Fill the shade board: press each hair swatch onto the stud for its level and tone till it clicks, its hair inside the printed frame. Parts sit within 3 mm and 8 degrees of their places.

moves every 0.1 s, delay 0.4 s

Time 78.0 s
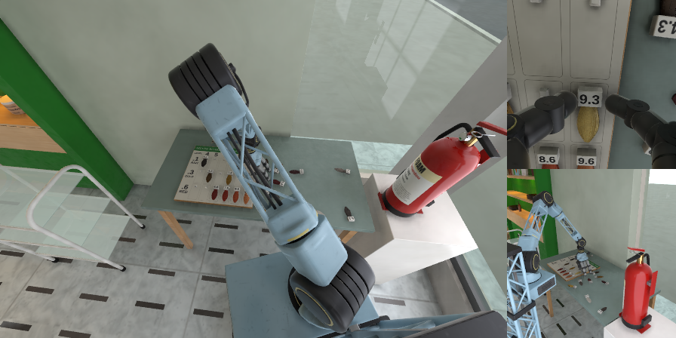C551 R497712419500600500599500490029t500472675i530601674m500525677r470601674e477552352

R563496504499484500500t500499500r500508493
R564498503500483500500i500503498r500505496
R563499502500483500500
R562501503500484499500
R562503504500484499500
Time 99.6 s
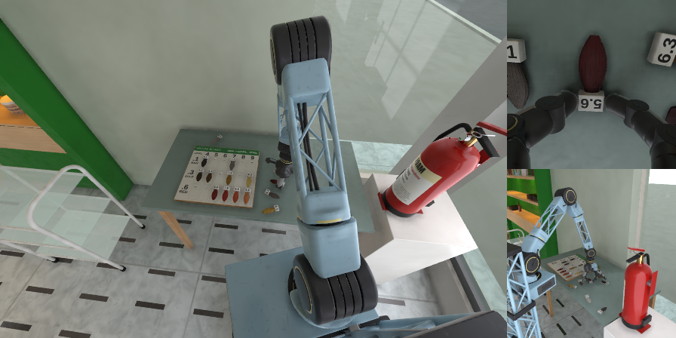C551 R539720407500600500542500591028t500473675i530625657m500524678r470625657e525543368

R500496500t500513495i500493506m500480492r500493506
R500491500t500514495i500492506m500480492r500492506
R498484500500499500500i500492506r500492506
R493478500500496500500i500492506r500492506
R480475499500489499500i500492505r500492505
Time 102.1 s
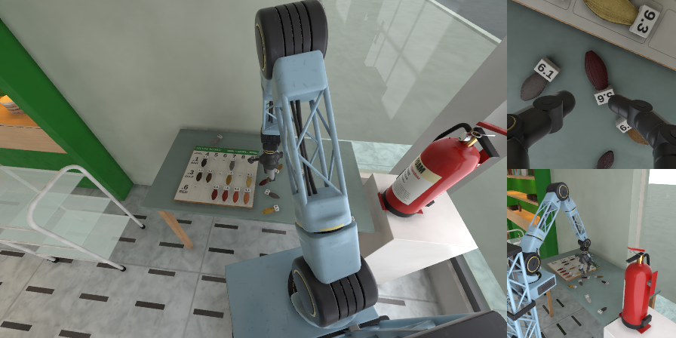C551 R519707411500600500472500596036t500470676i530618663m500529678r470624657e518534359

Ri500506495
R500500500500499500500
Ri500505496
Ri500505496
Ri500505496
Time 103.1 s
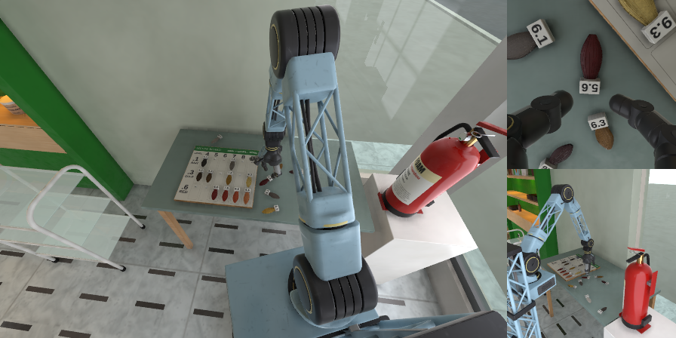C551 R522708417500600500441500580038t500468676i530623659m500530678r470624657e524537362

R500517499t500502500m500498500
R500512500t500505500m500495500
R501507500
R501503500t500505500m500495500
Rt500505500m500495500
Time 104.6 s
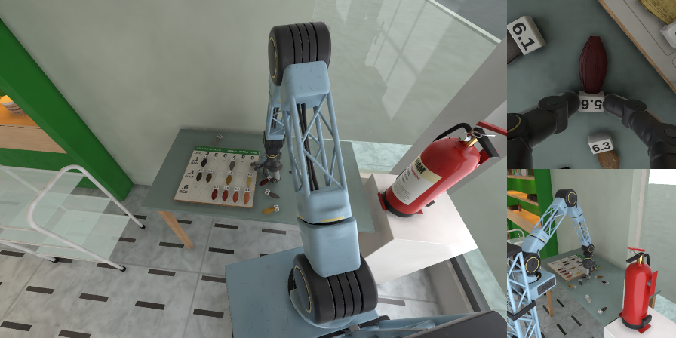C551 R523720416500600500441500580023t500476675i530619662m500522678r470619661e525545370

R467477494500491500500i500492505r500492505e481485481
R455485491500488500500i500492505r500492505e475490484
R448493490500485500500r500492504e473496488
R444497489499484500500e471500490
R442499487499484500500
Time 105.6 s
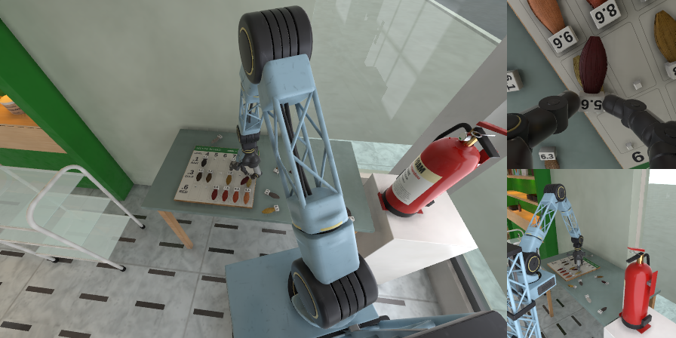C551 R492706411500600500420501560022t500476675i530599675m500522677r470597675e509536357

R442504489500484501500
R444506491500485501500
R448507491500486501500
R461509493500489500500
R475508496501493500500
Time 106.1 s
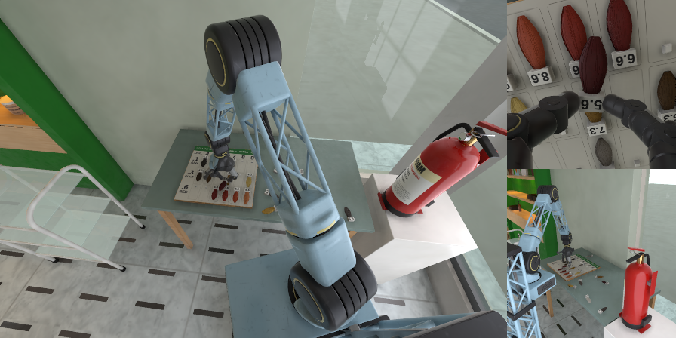C551 R462706404500600500406501534022t500476675i530599675m500522677r470595676e494539352

R488506498
R496503500500499501500
hold
hold
hold
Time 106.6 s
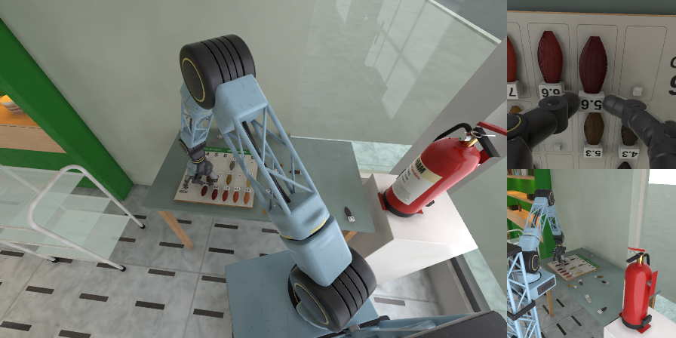C551 R439710400501600500401501513022t500476675i530599675m500522677r470595676e483546351

R501502500
R502505500
R502507500
R502508500
R501508500
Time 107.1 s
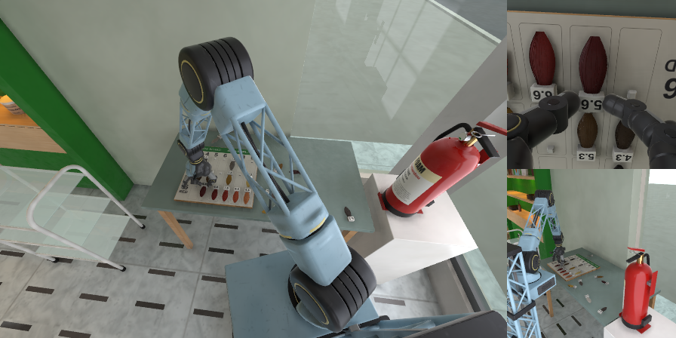C551 R438711400500600500401500512022t500476675i530599675m500522677r470595676e483547352

R501508499
R500507499
R501506500
R500505500500499500500
R500505500
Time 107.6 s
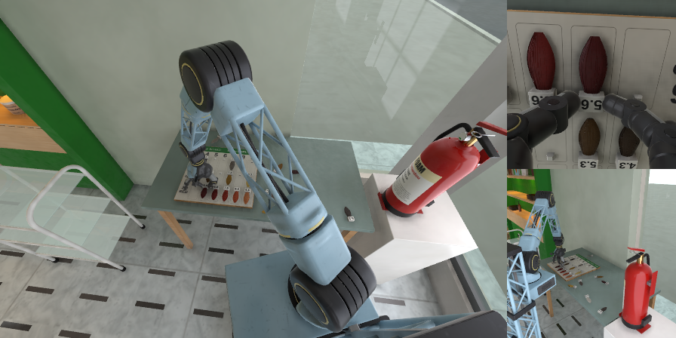C551 R438715400500600500401500512022t500476675i530599675m500522677r470595676e482549353

hold
hold
R500503500t500506498m500489497
R501502500t500499500m500499500
R501501500m500501500
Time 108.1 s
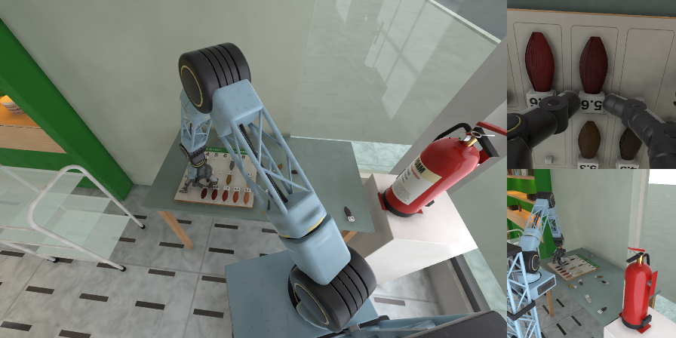C551 R438716400500600500401500511022t500476675i530599675m500522677r470595676e481550354

hold
Rt500499500m500501500
hold
Rt500498500m500501500
R500498499t500498500
R501494500t500498500m500502500
R503488501500501500500t500499500m500501500e502491493
R508483503t500499500m500501500
R519480506500503500500t500496500i500512492m500504500r500514493
R533482510500505500500i500515491r500520489
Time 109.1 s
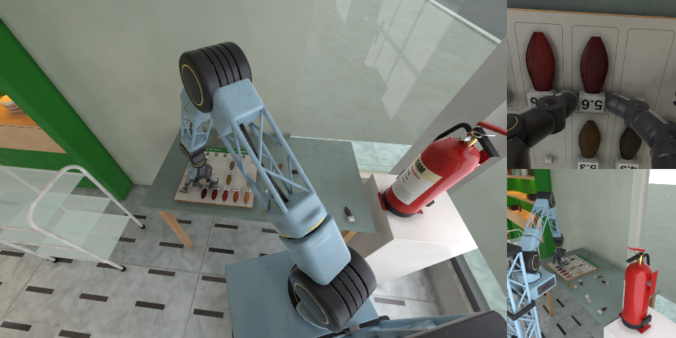C551 R439715400500600500401500511028t500473675i530599675m500525678r470595676e482549354

R547487513500507500500t500496501i500516490r500520488
R554494515500507500500i500513490r500515489
R559498517500508500500i500507494r500511492
R560499519499508500500i500505496r500507494
R561498519499509499500i500503497
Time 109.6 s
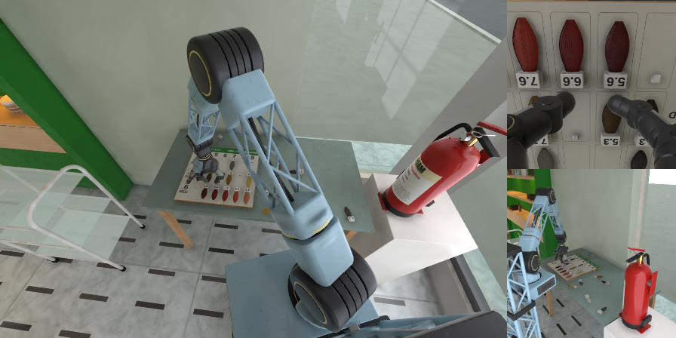C551 R449707403500600500401500516035t500470675i530612667m500529678r470610668e487542351

R561499518500509499500i500505496r500502498
R560499518500508500500i500505496r500504496
R560500519500508500500i500508493
R560501520500508500500i500504496
R559502518500509499500r500504496
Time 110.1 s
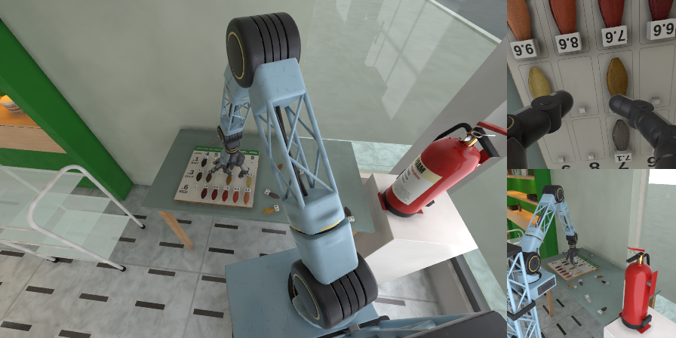C551 R480705412500600500405500531038t500468676i530618663m500529678r470621660e505538357

R559503517500509499500e528504510
R558505517500508500500e529506511
R551505516500507500500
R542504515500506500500
R526502509
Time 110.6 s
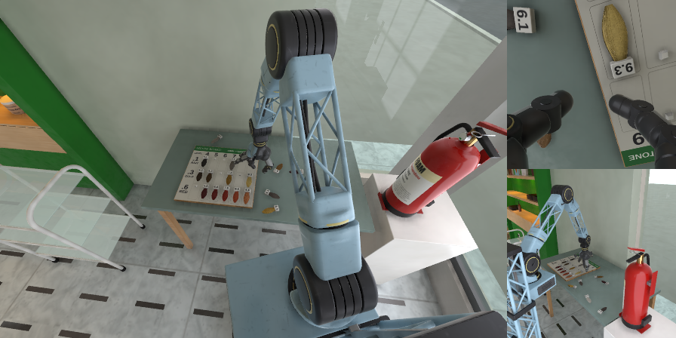C551 R511706422500600500411500545038t500468676i530624657m500529678r470622660e523537363

R514501503
R505500501501501499500
hold
R499500500500500500500
hold
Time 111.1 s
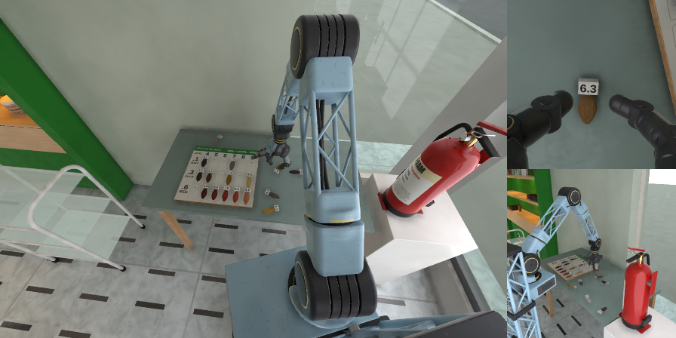C551 R532708429499600499415500553038t500468676i530624657m500529678r470622660e536540368

hold
R500504500
R500509500
R500516501
R500519501
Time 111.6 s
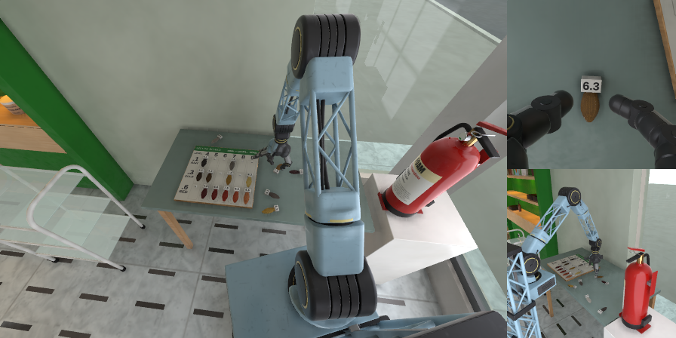C551 R533708429500600500416500554038t500468676i530624657m500529678r470622660e537540368

R500520501
R500518500t500502500m500499501r500503497
R500512500t500505500m500496501
R500507500t500505500
Rt500505500m500494500
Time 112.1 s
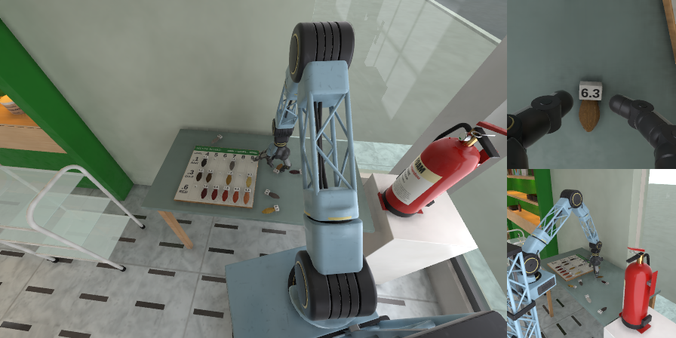C551 R533715429500600500416500554038t500468676i530624657m500529678r470622660e537544371

Rt500505500m500494500
Rt500505500m500494500
Rt500501500m500498499
Rt500505498i500498502m500490496r500502498
Rt500511496i500493506m500482493r500498501
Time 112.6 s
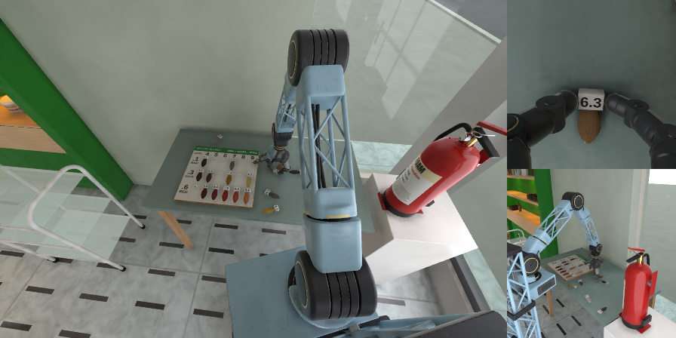C551 R533719429500600500416500554027t500473676i530624657m500524679r470621660e536549374

Rt500515494i500493506m500477491r500495504
R500496500i500492506m500479492r500494505
R499491500i500492506m500478492r500495503
R498483500500502500500i500492506r500496502
R495478499500506500500i500492505m500478491r500497502
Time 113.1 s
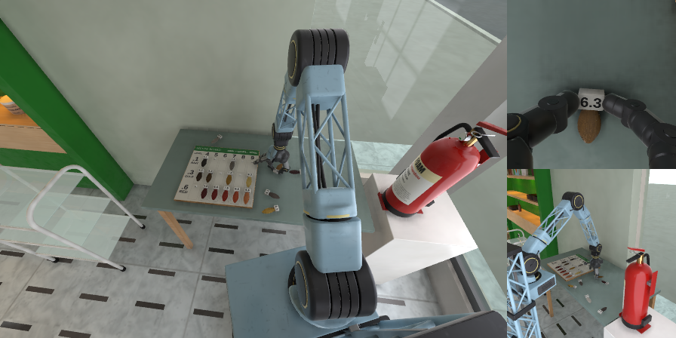C551 R533719429500600500416500554023t500475676i530620661m500521678r470617664e536548374

R485476499500515500500i500492505r500492505
R474478498500525500500i500492505
R462484498500535500500i500492505r500495503
R457491497499541499500i500493504r500497501
R454496497499544500500
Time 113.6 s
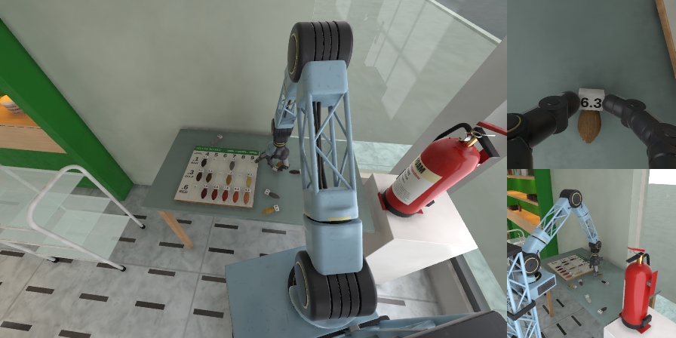C551 R531712429500600500419500559022t500476675i530608669m500521678r470609669e535544371

R454499497500545500500r500497501
R455500496500545500500r500496502
R454501496500545500500i500499500r500495502e445510484
R453501497500544500500e446512482
R454501497500543499500e450512481
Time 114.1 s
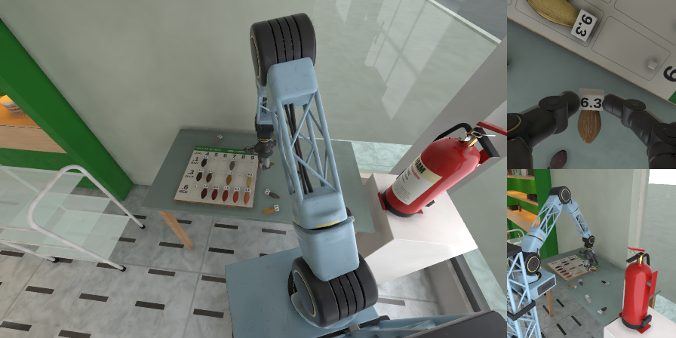C551 R511706428500600500476500597022t500476675i530598675m500521678r470601674e515541364

R456501496500543499500i500497501r500499501e454513480
R456501496501543500500e456514479
R456502496501542500500e457516479
R457501497500541500500e459517479
R458504497500541500500e461520479
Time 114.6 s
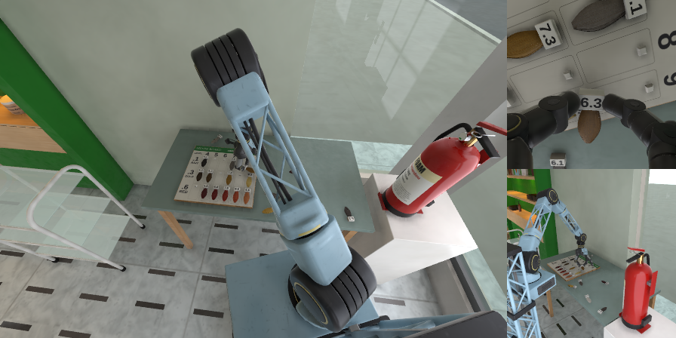C551 R487706426500600500554500584022t500476675i530597675m500521678r470595676e488546355

R459507497501540500500e463522480
R465509497501534500500e470521484
R475508498500525501500e479517489
R487507499500514501500e488511495
R495504500e496505499
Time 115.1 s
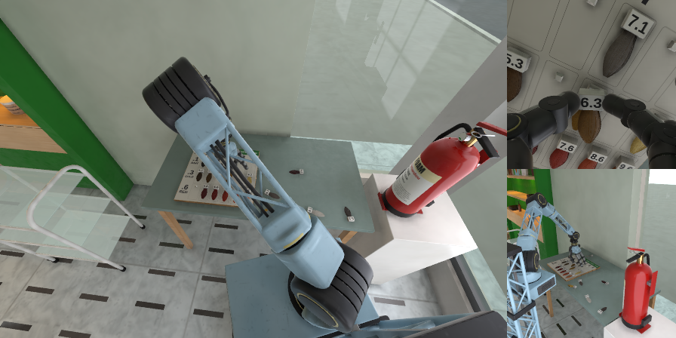C551 R464708424500600500597500523022t500476675i530595676m500521678r470595677e466555344

R499502500500501500500e500501501
hold
hold
hold
R500502500
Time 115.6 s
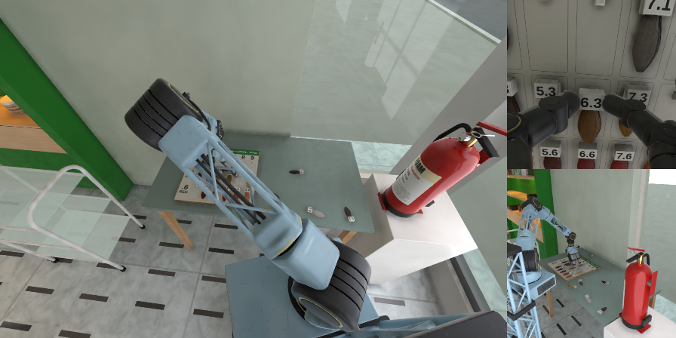C551 R455711423500600500600500491022t500476675i530594676m500521678r470595677e456562339

R500504500500501500500
R501507500
R501507500
R501507500
R500507500
R500507500
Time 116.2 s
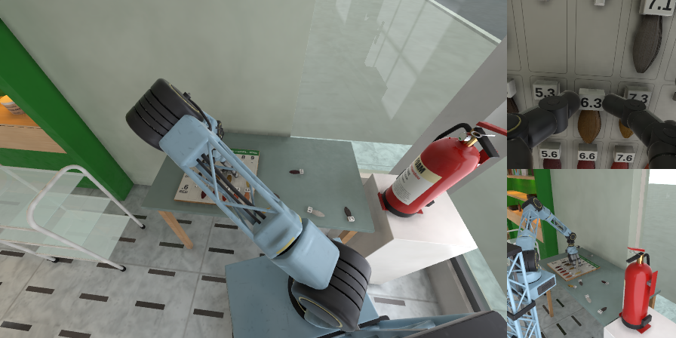C551 R455712423500600500600500491022t500476675i530595676m500521678r470595677e456563340

R500506500
hold
hold
R500502500t500507498m500488496
R500501500t500499500m500499500
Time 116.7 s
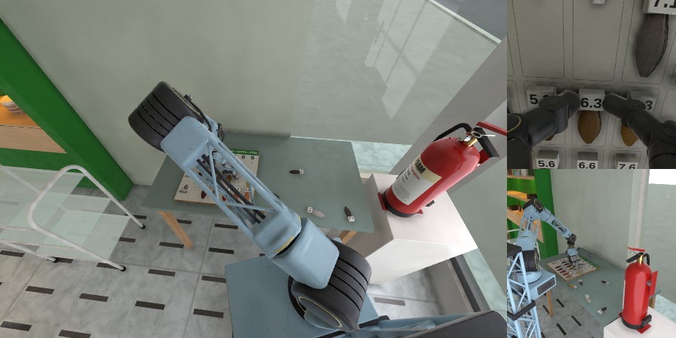C551 R455716423500600500600500490022t500476675i530595676m500521678r470595677e455565341

Rm500501500
R500501499t500499500
Rt500499500
Rt500499500m500501500
R500500500t500497500m500502500
R500498500
R500494500m500502500
R502488498500501500500
R507483496500503500500t500498500i500510495m500502500r500510495
R518481488500509500500t500497500i500517491m500504500r500517491
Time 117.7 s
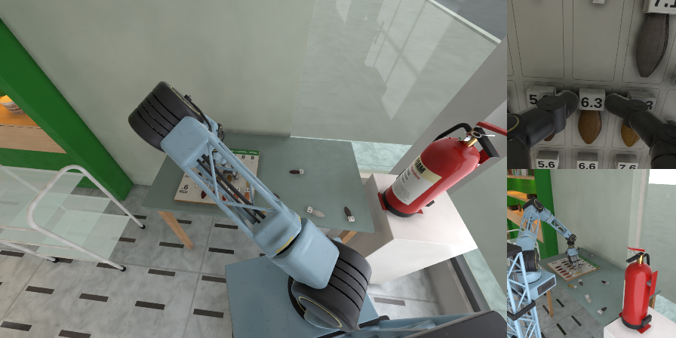C551 R455716423500600500600500490027t500474675i530595676m500524678r470595677e455565341

R530482479500514500500i500517490r500521487
R542487470500519500500t500498500i500516489r500517488
R551492465500523500500i500514490r500510492e511476487
R555497462500525500500i500510492r500509493
R555499461499526499500i500506495r500505496
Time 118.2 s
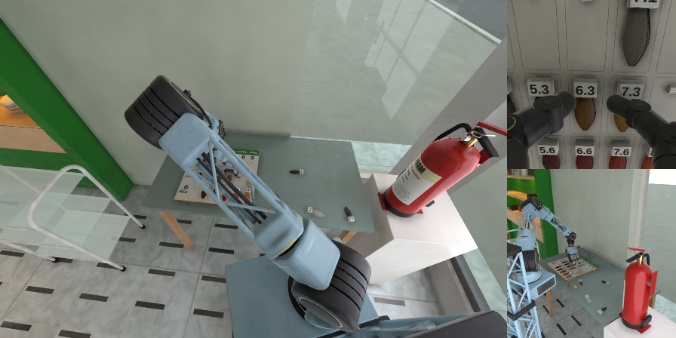C551 R458709421500600500599500484033t500471675i530603672m500527678r470604672e457560338

R556500461499526499500r500504496
R555502462499525499500
R555502462499525500500i500505496
R554502461499525500500e519487507
R555502461499525499500i500502498
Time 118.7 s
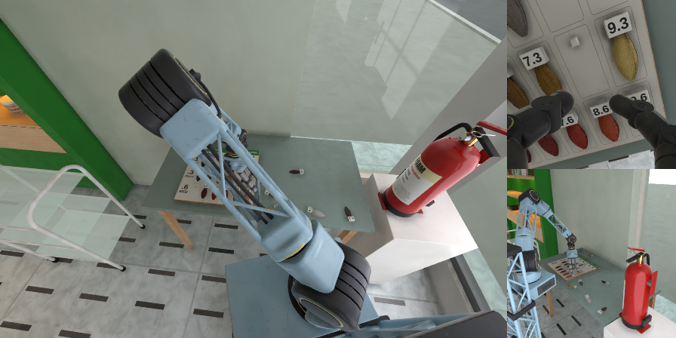C551 R484705403499600501584501446038t500469675i530621660m500530678r470622659e464546333

R553503462499525499500
R546504467499522499500
R537504473499517499500
R523503482500511499500
R512502491500505500500
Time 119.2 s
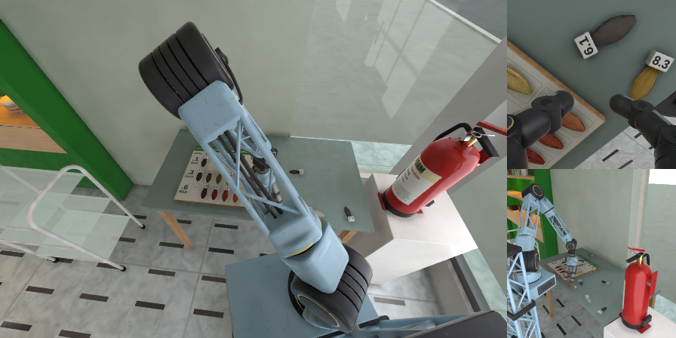C551 R512706383499600500551501414038t500469675i530625657m500530678r470624657e476538336

R505501497
hold
R500500500499500499500
Re494503499
hold
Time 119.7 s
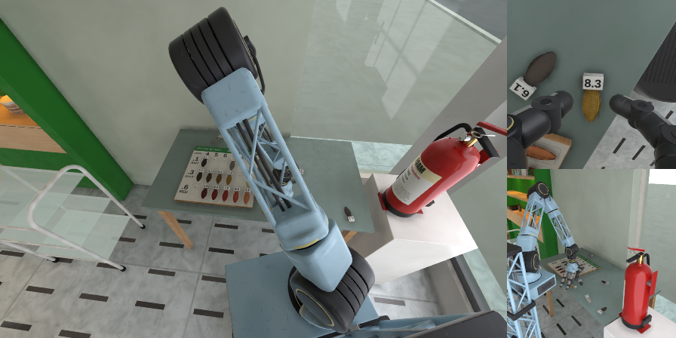C551 R529708371499600501526501403038t500469675i530624657m500530678r470624657e485536342

hold
R500505500
R501510500
R500516500
R499519500
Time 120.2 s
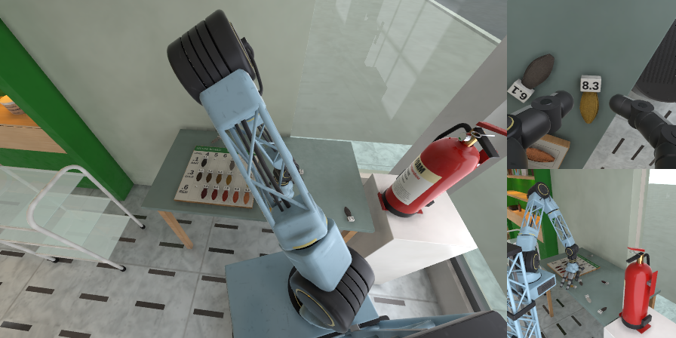C551 R529708371500600500526500403038t500469675i530624657m500530678r470624657e484536342

R499519500
R500516500t500501500m500499500
R501511500t500504500m500495500
R501507500
Rt500504500m500495500
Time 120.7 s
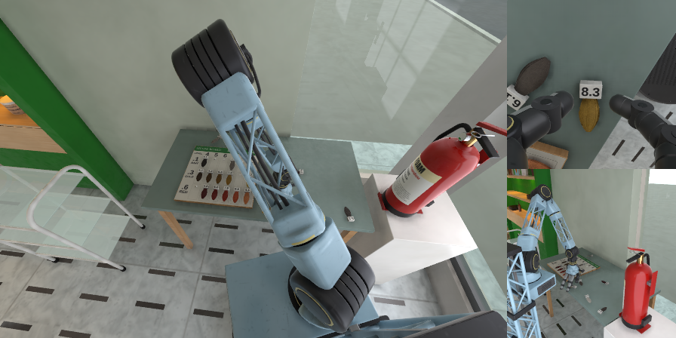C551 R529714371500600500526500403038t500469675i530624657m500530678r470624657e483542347

Rt500504500m500495500
Rt500504500m500495500
Rt500504500m500495500
Rt500502499i500499501m500495498r500499501
Rt500507497i500495505m500487495r500495505
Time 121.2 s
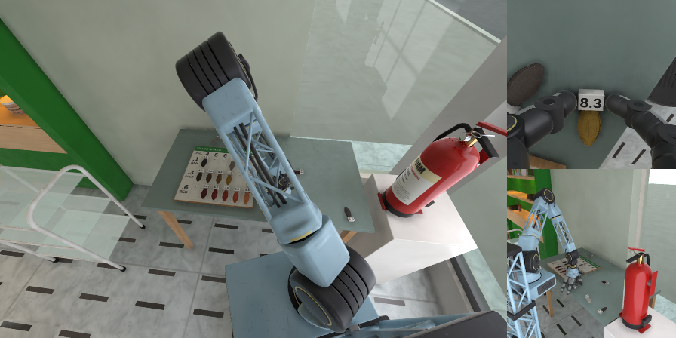C551 R529720371500600500526500403029t500472675i530624657m500525678r470624657e482547351

Rt500512496i500493506m500480492r500493506
R500496500t500513495i500492506m500480492r500493506e498498496
R500491500t500514495i500491507m500480492r500492506
R498483502500499500500i500494504r500492506
R495478506500496500500i500497502r500492506
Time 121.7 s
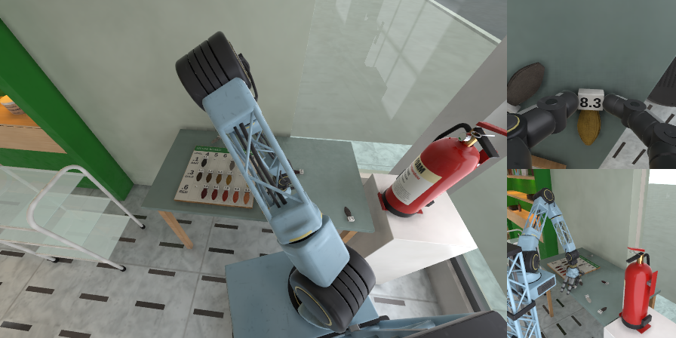C551 R529720371500600500526500403024t500474675i530623658m500521678r470623658e482547352

R485476516500489500500r500492505
R474479526500482500500i500502499r500493505e489488476
R465486537500475500500e481499481
R460493543500470500500r500496502e479508489
R457497548500468500500r500502499
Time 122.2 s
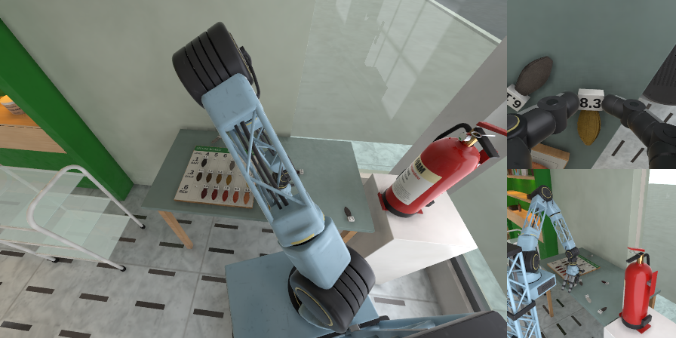C551 R528713372500600500528500404022t500475675i530606671m500521677r470611668e483541346

R455499549500467500500r500502498
R454499549501467500500r500499500
R455501548501467501500
R458504546500469501500r500495503
R463508542500472501500r500495503e492521515
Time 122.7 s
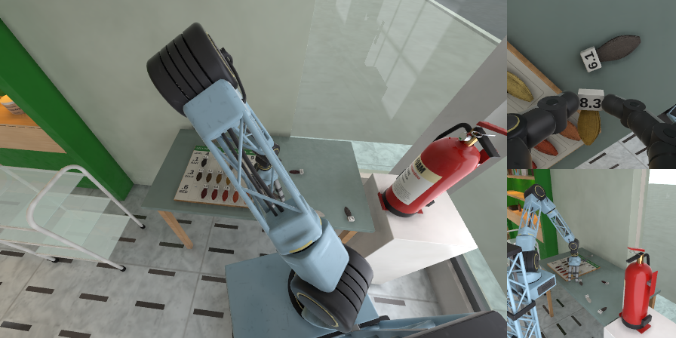C551 R510706391500600500568499426022t500475675i530608670m500521677r470604673e475541338

R471510531501478501500e494519513
R480509520501485501500
R490507510501493501500
R496504504
R500502500
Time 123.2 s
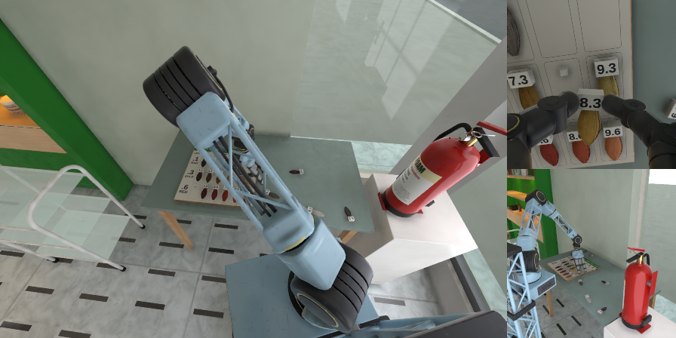C551 R488708415501600499597499476022t500475675i530608670m500521677r470601674e468551343

hold
hold
hold
R501502499
R502504499
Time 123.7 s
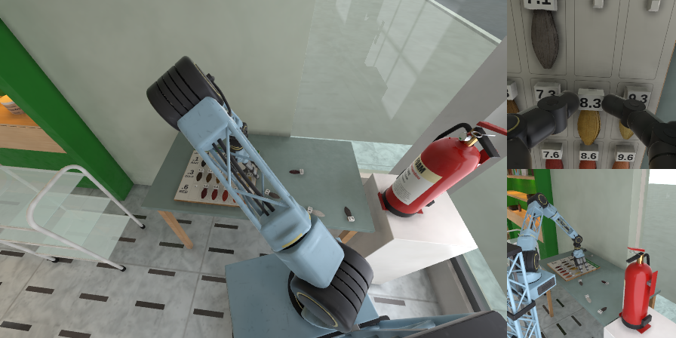C551 R482711421500600500599500489022t500475675i530608670m500521677r470599675e467555346

R502506499
R501507499
R500508499
R500508499
R500507500
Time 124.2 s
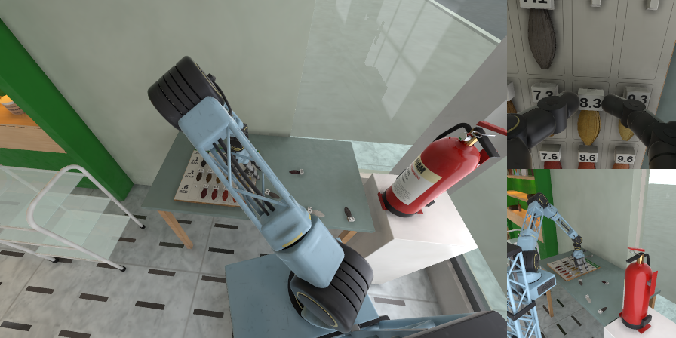C551 R483712421500600500599500489022t500475675i530608670m500521677r470599675e467555346

R500505500
hold
R501504499
hold
hold
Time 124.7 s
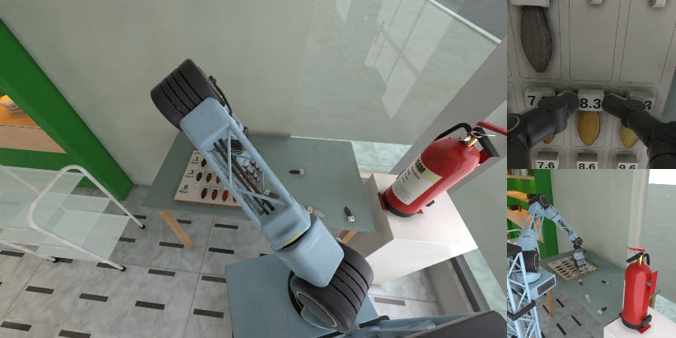C551 R482716420500600500599500489022t500475675i530608670m500521677r470599675e467557348

R500502499t500507498m500490497
R500500499t500501500m500499500
Rt500499500m500501500
hold
Rt500499500
Rt500499500m500501500
hold
R500497500
R501494500500499500500m500501500
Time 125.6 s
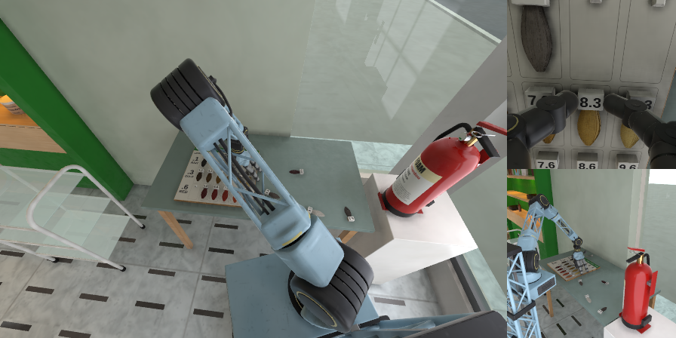C551 R482716420500600500599500489026t500473675i530608670m500523677r470599675e467557348

R503488498500498500500
R507483496500494500500t500498500i500504497m500503500r500506497
R516480489500484500500t500495500i500508494m500506500r500514491
R527482481500474500500t500496500i500512490r500518488
R536488474500467500500t500497501i500510492r500516489
R540494472500463500500i500509493r500512490
R541499471499462500500r500507494
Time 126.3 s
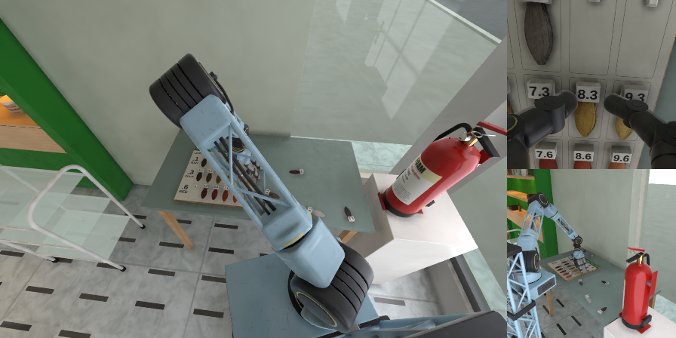C551 R484711419500600500600500493028t500473675i530609670m500524677r470600675e469553346

R540502472499462500500i500503497
R540504473499462500500r500504497
R537504475499465500500r500504496
R531503479499471500500r500502498
R519501486500482500500
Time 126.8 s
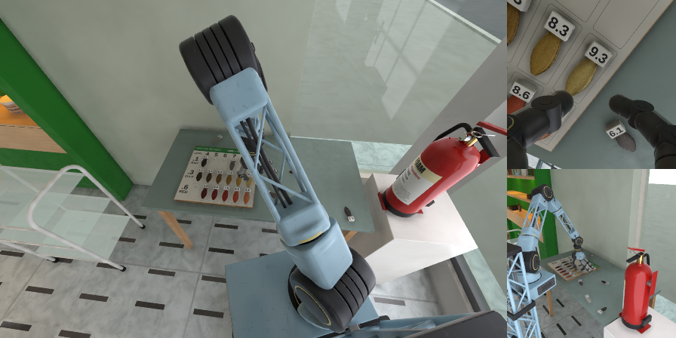C551 R501706407500600501587500550038t500468676i530623658m500529678r470620662e489538348

R509501492500492500500
hold
hold
hold
R501504500
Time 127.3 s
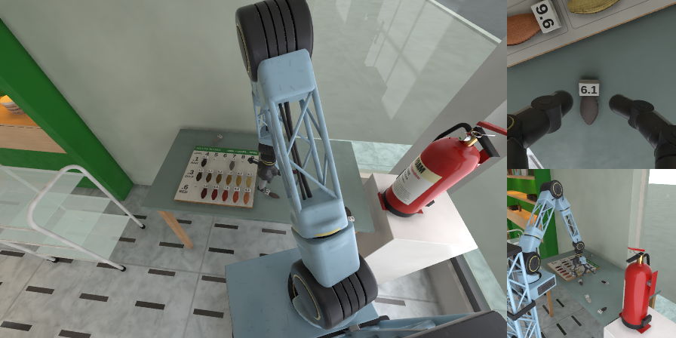C551 R518708395500600501547500588038t500468676i530624657m500529678r470624657e510531352

R501510500500499500500
R500516500
R499519500
R500518500
R501516500t500502500m500499501
